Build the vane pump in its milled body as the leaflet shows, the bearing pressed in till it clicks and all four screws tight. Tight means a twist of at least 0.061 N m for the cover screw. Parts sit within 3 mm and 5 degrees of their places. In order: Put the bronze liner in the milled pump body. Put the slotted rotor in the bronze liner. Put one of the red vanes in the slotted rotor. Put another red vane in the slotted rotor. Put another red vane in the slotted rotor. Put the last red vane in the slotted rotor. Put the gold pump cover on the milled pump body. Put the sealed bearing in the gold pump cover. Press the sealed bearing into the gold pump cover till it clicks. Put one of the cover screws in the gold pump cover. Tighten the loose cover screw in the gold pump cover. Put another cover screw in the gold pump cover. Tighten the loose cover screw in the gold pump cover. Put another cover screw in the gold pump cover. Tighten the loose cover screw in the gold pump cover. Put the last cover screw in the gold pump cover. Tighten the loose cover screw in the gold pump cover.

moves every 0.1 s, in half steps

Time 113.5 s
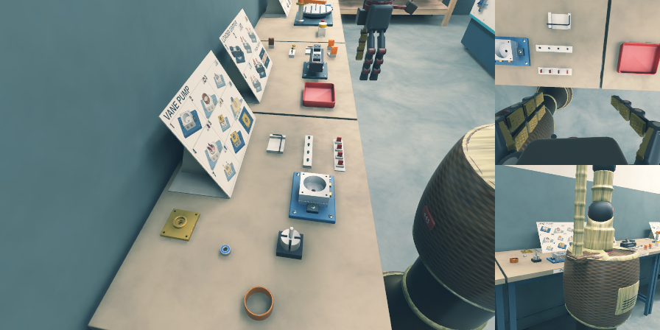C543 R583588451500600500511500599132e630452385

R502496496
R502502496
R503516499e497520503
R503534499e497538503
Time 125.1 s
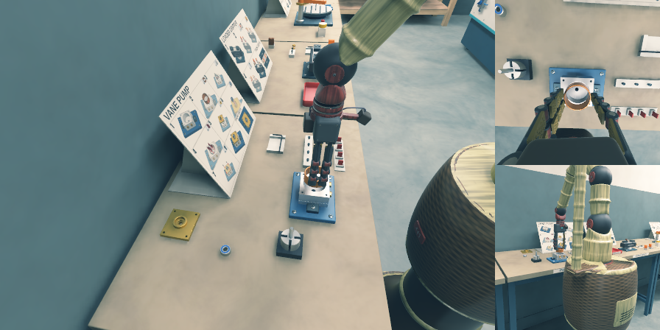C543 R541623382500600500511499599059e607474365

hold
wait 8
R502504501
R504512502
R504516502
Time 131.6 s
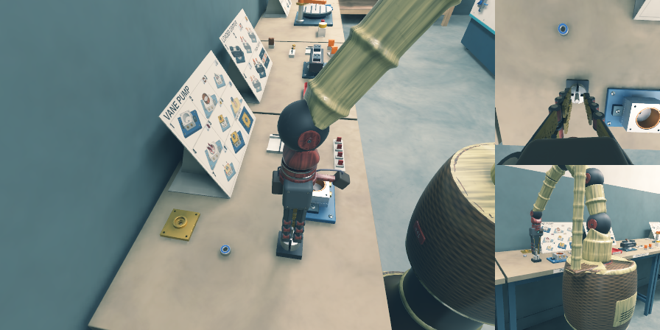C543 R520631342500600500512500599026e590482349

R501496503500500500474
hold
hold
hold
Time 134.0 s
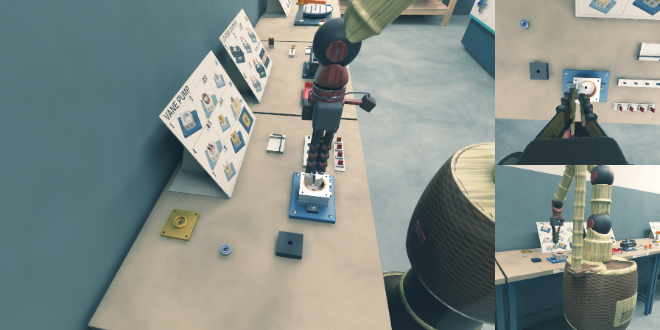C543 R538610376499600499512501599007e613469361

R525514545503498499500
R515530528
R506530511
R503518503
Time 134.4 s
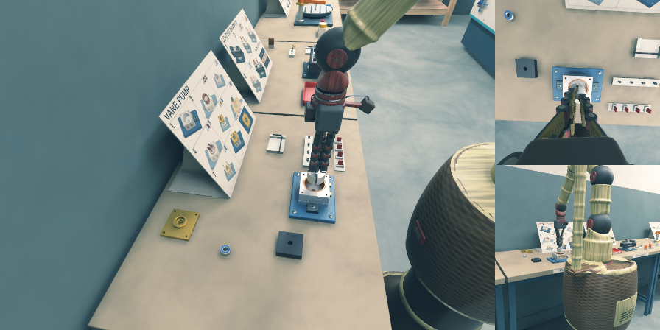C543 R540616382500600500511500599007e611471364

R502504501
R504498500
hold
hold
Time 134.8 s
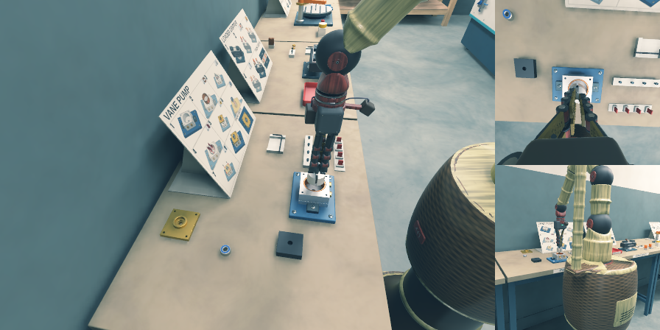C543 R541617381500600500511500599007e611471364

hold
hold
hold
hold
R502504501500502500500
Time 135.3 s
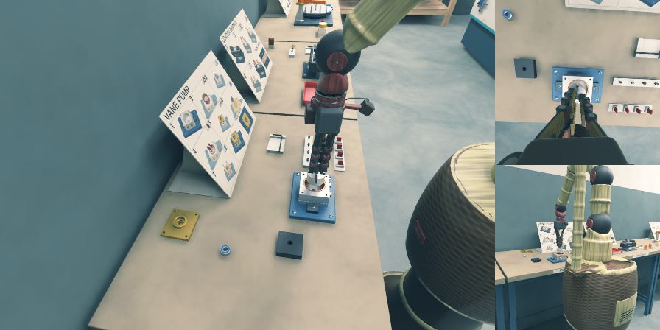C543 R541617381500600500511500599007e611471364

R502512501500504500500
R502516501
R502516501
R504518502
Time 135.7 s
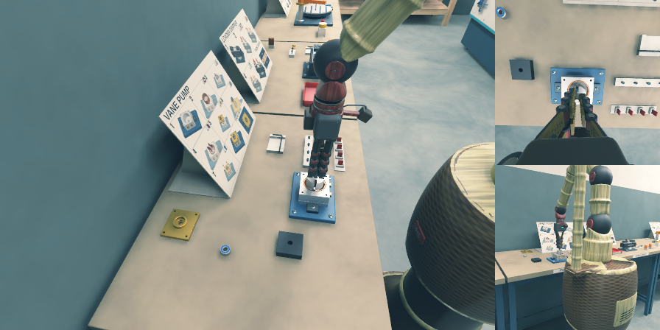C543 R541622381500600500513500599007e608473365

R504518502
R502518501
R502520501
R502516501
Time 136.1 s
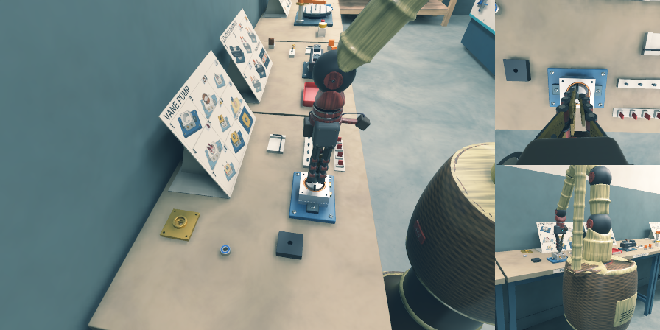C543 R541626382500600500513500599007e605475366

R502510501
R502502501
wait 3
R502498501500500500511
hold
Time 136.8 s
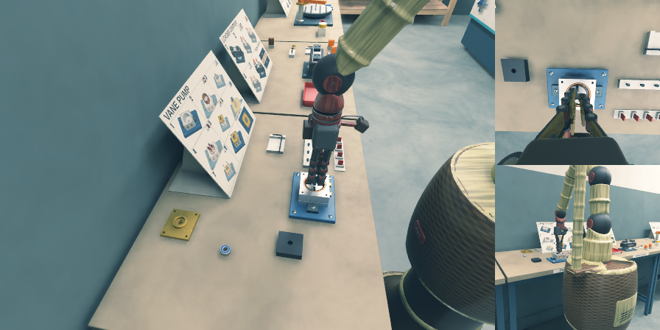C543 R541628382500600500512500599007e603476366

hold
hold
hold
hold
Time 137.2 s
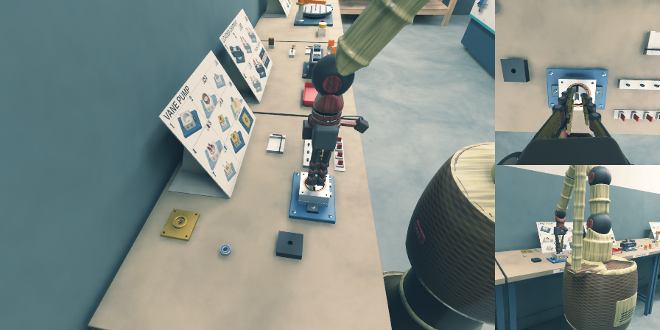C543 R540628382500600500513500599018e603476366

R504494502
R504486502
R504474502
R504456502
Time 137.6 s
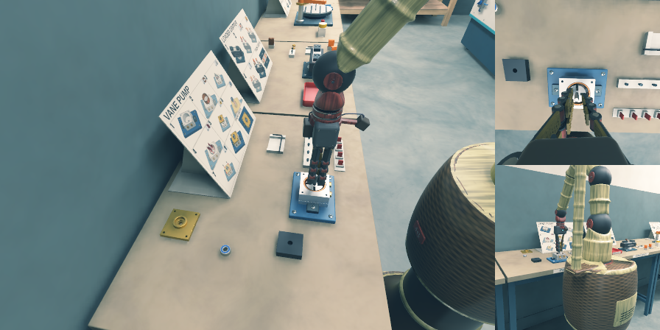C543 R541626382500600500512500599018e605475366

R508442507499500502496
R520448521
R532468539499502502500
R547500556501504503500
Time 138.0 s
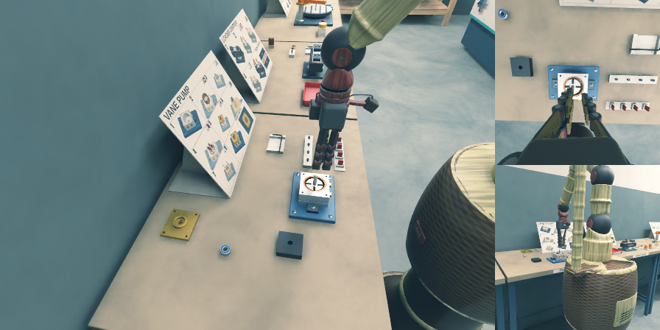C543 R544616386499600500513501599016e614470365

R556524570502504505500
R564536578501506507500e506504533
R565538580503506508500e507506537
R562538575503506508500e505510536
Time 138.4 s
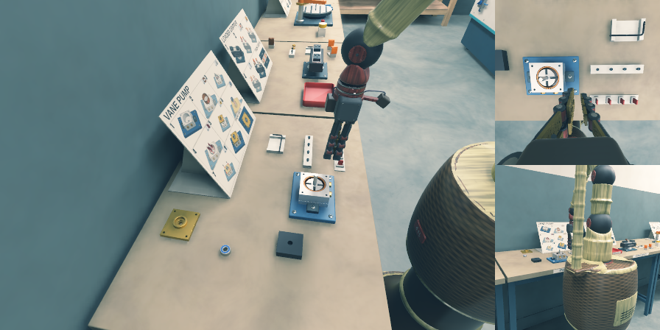C543 R554622399494600500516501599014e617470372

R554536563502504505500e503514536
R540534546503502503500e492516531
R527536528504502502500
R514530512
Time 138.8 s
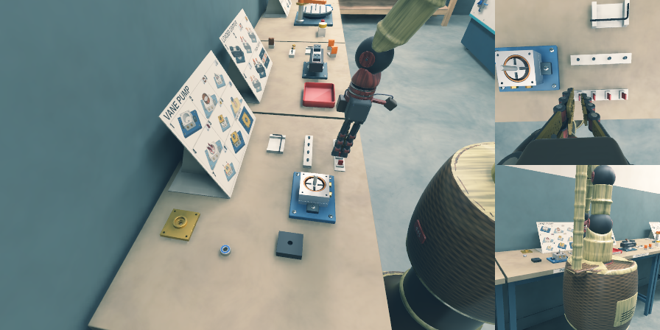C543 R564630411490600501519501598014e617473379

R507520505
hold
R503500499
hold
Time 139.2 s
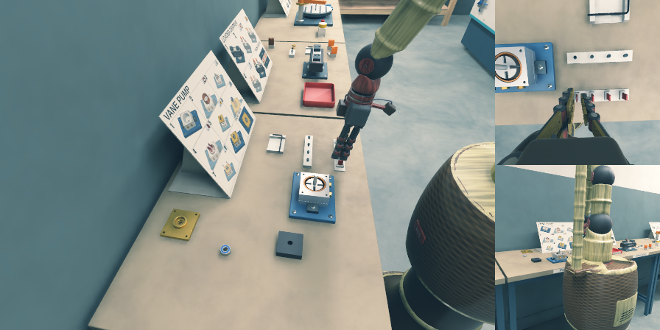C543 R565634413490600502519500598014e615475380

hold
hold
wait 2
R502498496
hold
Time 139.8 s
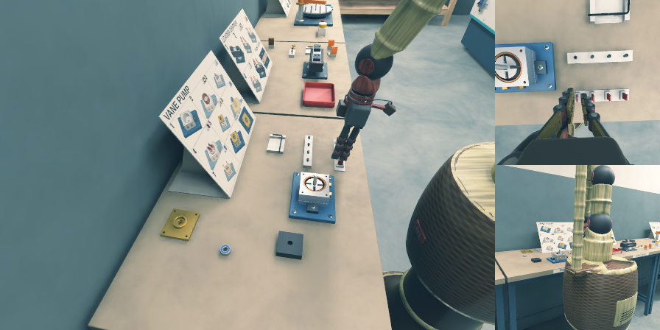C543 R565634412490600502519500598014e615475380

hold
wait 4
R503502499
R503508497
R503514497
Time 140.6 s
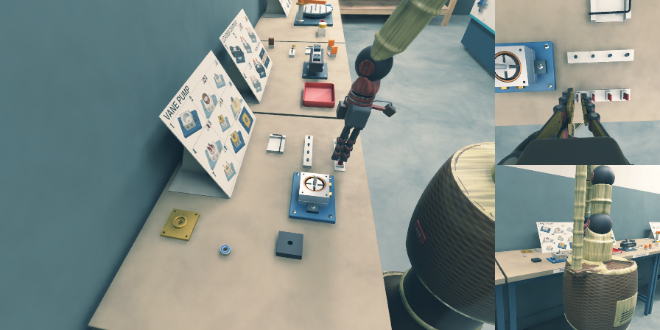C543 R565635412490600502519500598014e615475380

R503518499
R503514499
R503508499
R501502498
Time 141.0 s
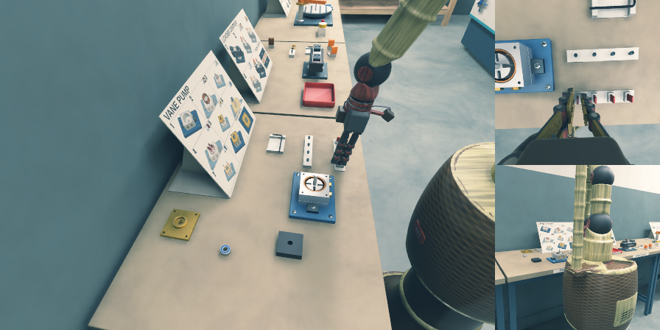C543 R565639412490600502519500598014e613477382

hold
hold
R502498501500500500486
hold
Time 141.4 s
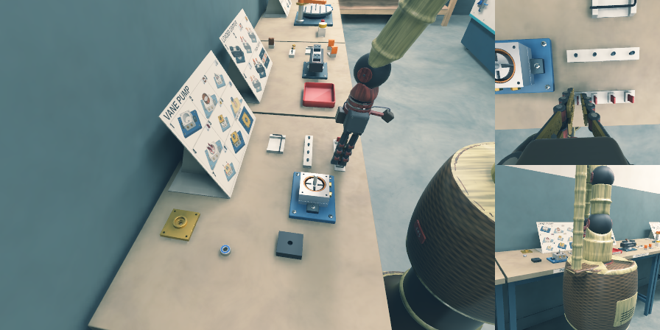C543 R565639412490600502519500598014e612478382

hold
hold
hold
hold
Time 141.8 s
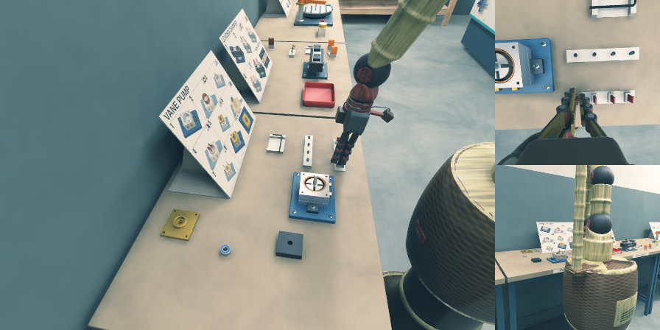C543 R565639412490600502519500598004e612478382

hold
hold
hold
hold
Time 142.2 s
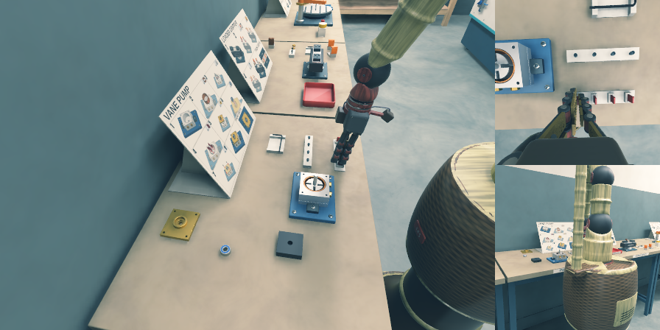C543 R565639412491600502519500598003e612478382

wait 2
R503486499
R500476496
R490462487
R479454477499500497500
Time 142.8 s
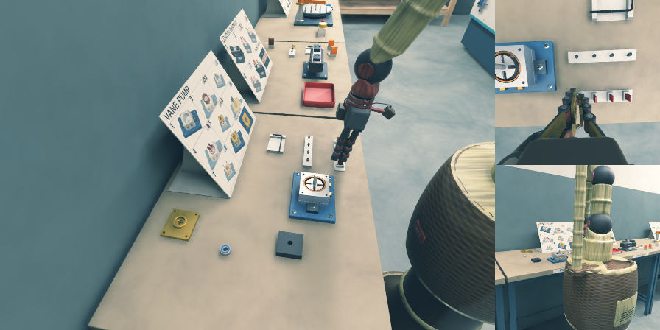C543 R564635411490600502519500598003e614475380

R458446459
R445446445498500495500
R434444439499500493500
R433444436497500492500
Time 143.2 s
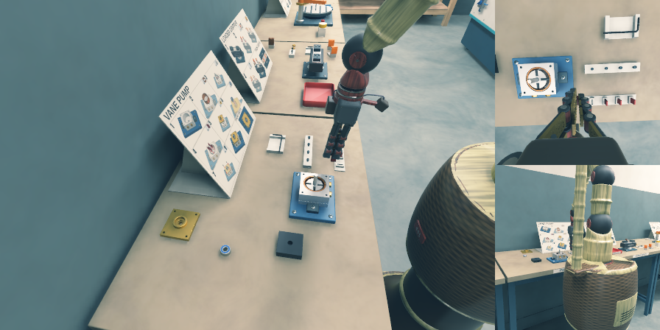C543 R553624401494600502519499598003e615471372

R435444437496500494500
R436444440496500494500
R442454446
R450470452497500497500
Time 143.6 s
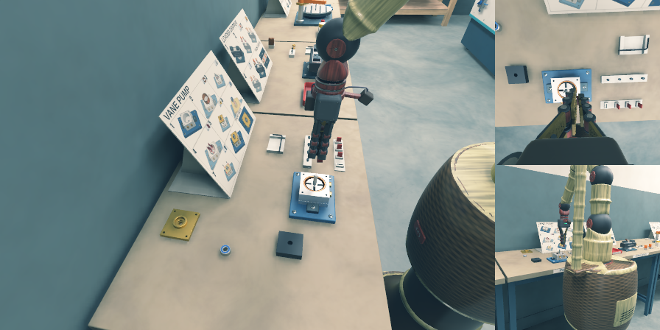C543 R540613389499600501519499598003e612470366

R463500463
R473526476
R487542488
R497544497
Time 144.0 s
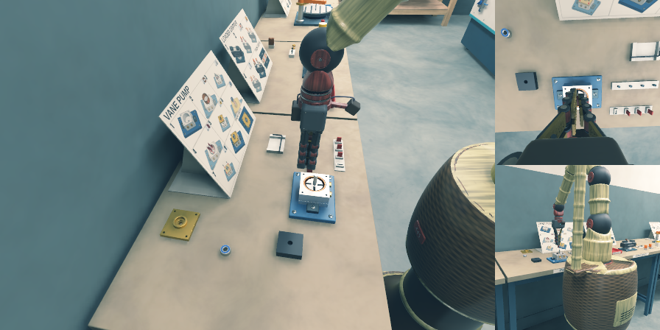C543 R533617383500600500519500598003e605473365

R503534499
R504518502
R504506502
hold
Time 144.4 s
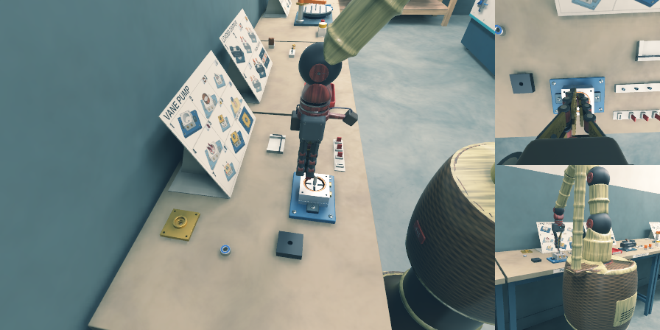C543 R533623383500600500519500598003e602475366

R503498499
hold
hold
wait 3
R503496503
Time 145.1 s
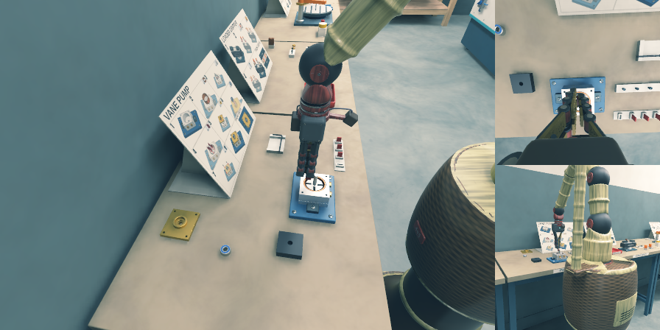C543 R533623382500600500519500598003e602475366

hold
hold
R502498501
hold
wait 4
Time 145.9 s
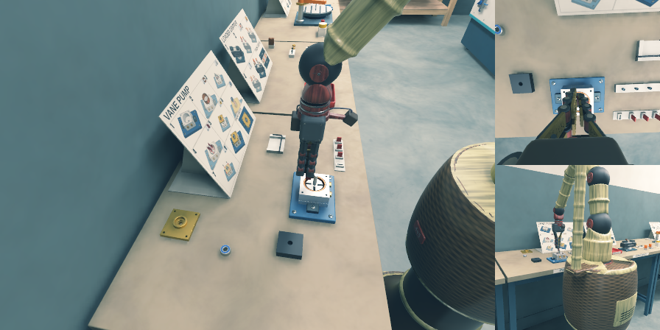C543 R534623383500600500519500598003e602475366

R503506499500502500500
R503514499500504500500
R503518499500504500500
R502516501
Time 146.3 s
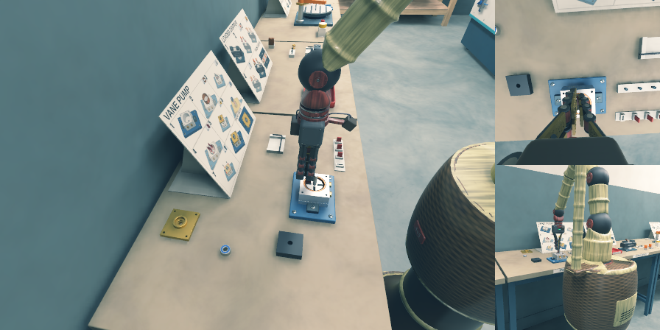C543 R534626382500600500521500598003e600476366

R504518502
R504520500
R504520500
R504514502
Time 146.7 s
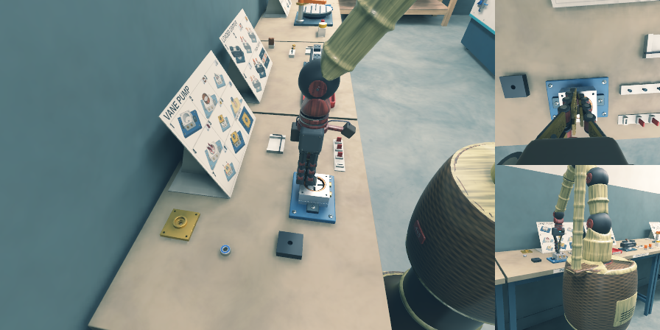C543 R534630382500600500522500598003e597479367

R504506502
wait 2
R503498499500500500510
R502498501500500500507
hold
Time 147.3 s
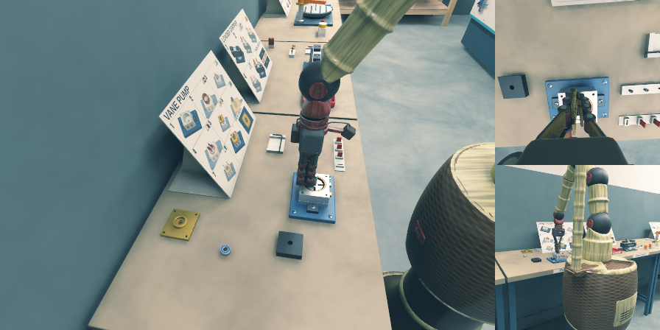C543 R534631382500600500522500598003e597479367

R502498501
hold
hold
hold
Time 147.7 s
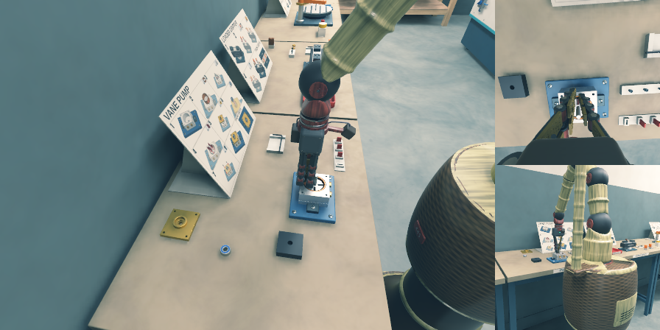C543 R534631382500600500522500598012e597479367

hold
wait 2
R502494501
R502484501
R504464502
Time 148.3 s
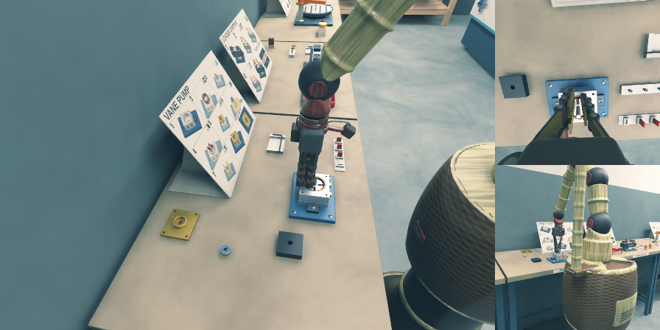C543 R534631382500600500522500598013e598478367

R506440502
R513428512
R526428526
R545452544499500497500
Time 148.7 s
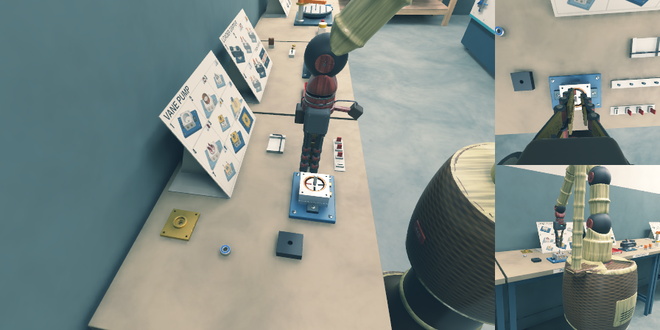C543 R537617385499600500522500598013e607472366

R561486563498500495500
R571516576499500493500
R574530579499498493500
R578536579499498491500
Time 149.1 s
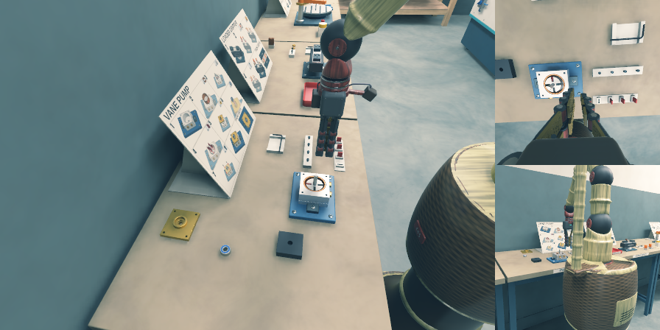C543 R550618399503600498521501598013e612471372

R580536580501498492500
R575534576500498494500
R569532569500498494500
R557534556502500494500
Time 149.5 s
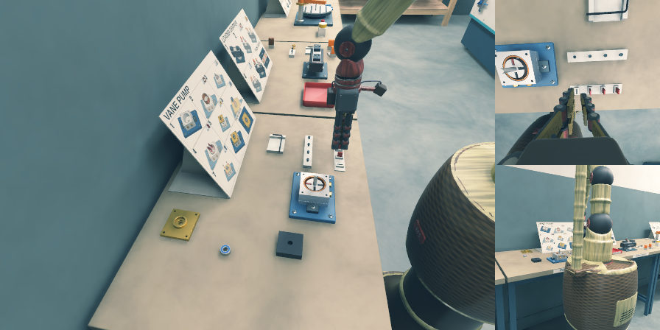C543 R565626415507600497520502598013e613474381

R543536539
R526532521503500497500
R511524509
R504516502
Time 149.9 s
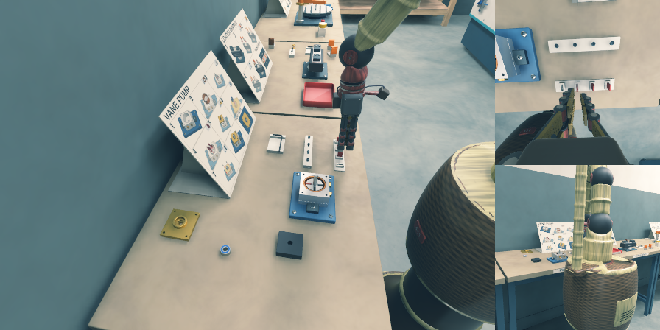C543 R571633421509600497520501598013e611477386

hold
hold
hold
hold
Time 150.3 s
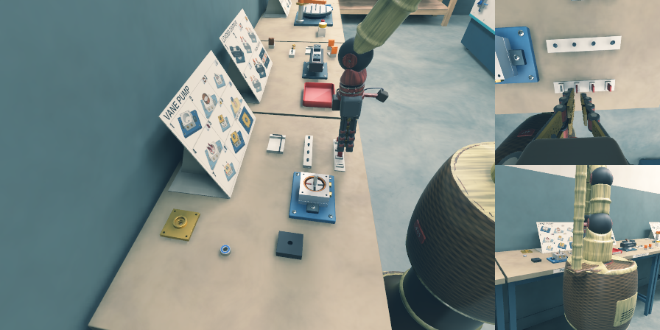C543 R571634421509600498520500598013e610478387

hold
hold
hold
R502496496
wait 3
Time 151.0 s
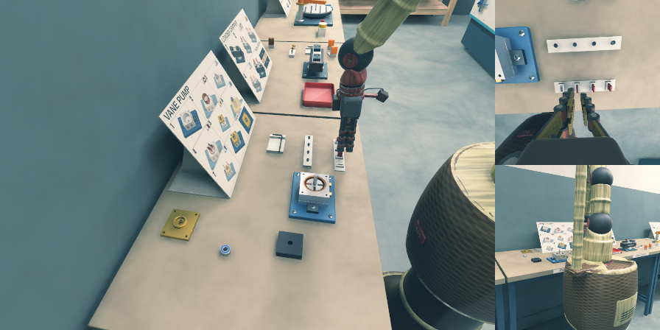C543 R571634421509600498520500598013e610478386

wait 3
R502504496
R502510496
R501516498
R501518498
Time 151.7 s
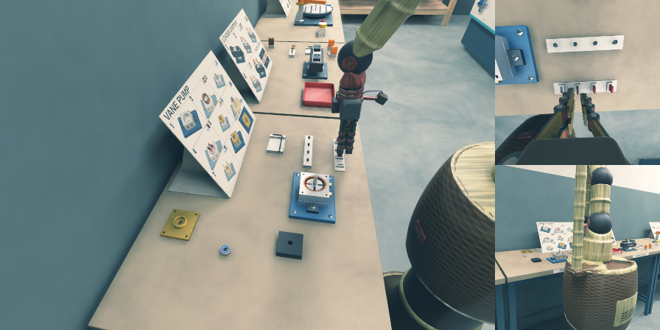C543 R571636421510600498520500598013e609479387

R501516498
R501510498
hold
hold
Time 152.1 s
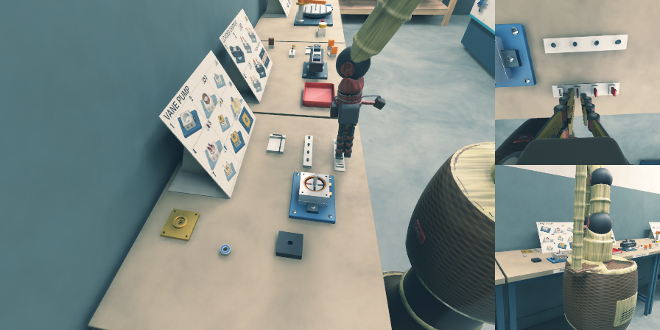C543 R570639421510600498520500598013e607481389

R503496497500498500487
hold
hold
hold
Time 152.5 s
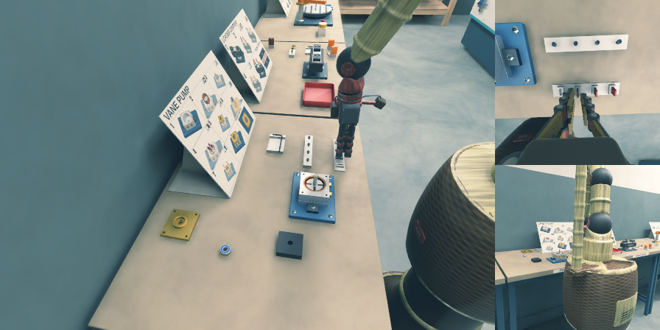C543 R571639421510600498519500598013e607480389

hold
hold
hold
hold
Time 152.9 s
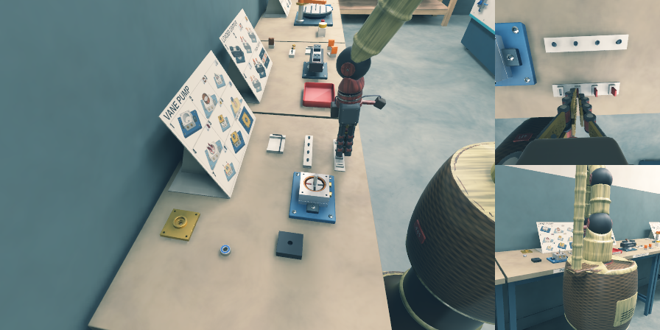C543 R571639421510600498519500598003e607480389

hold
hold
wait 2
R503488499
R502476496
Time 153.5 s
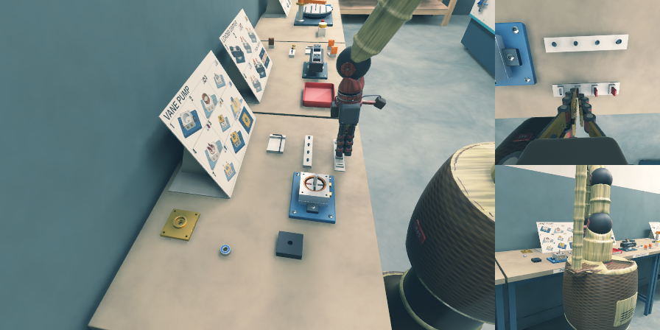C543 R571638421510600498519500598003e608480388

R493464484
R485458468499500502500
R471454445500500504500
R460454428500500504500
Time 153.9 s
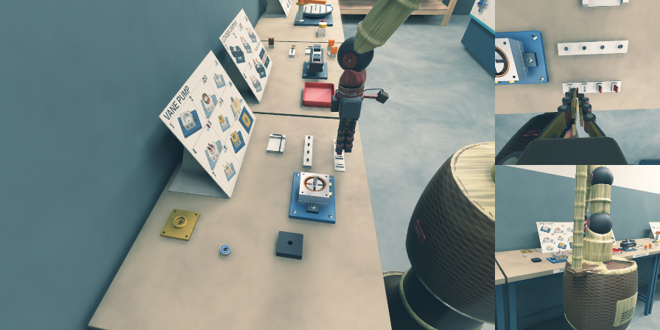C543 R567631415508600499519500598003e611475382

R455454415500500506500
R452454411499500508500
R454452412499498508500
R455454415500498506500
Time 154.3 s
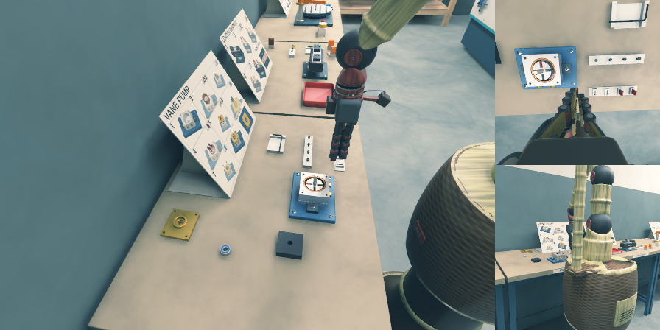C543 R557621397504600500518499598003e615470370

R458458423498498506500
R464466434498500506500
R471482449
R478500463
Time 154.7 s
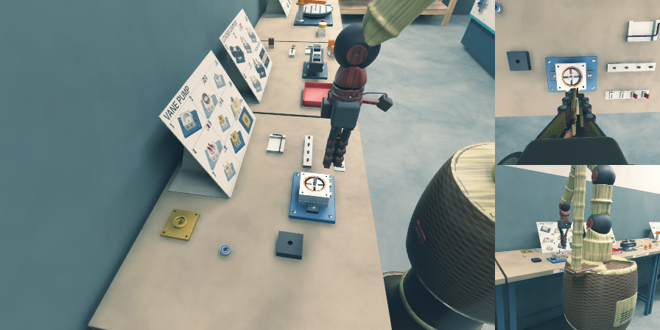C543 R549615383501600501518499598003e617468363

R489522480
R497538492
R503534499
R504520502
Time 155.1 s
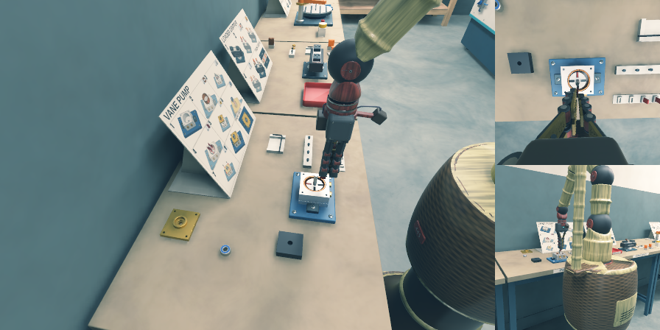C543 R547621380501600500518500598003e612471364

R504506502
hold
hold
hold
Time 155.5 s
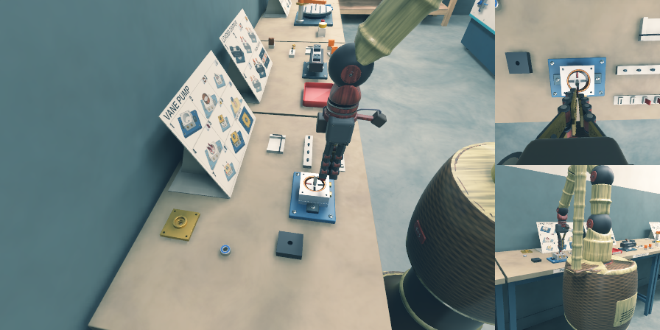C543 R548622380500600500518500598003e611471364

R502498501
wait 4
R504496502
hold
hold
